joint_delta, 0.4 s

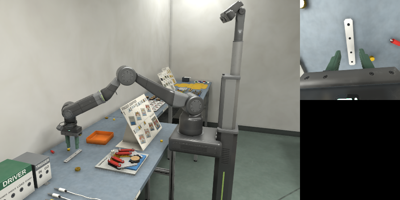R joints -33 71 42 0 67 -59, 689 326 66, 0 0 -100, 100 4 0, 46. Torso joints 534. Base. Camera -121 1335 644, 31 -92 -24, -95 -32 0

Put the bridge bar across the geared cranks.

R500516498499483500500
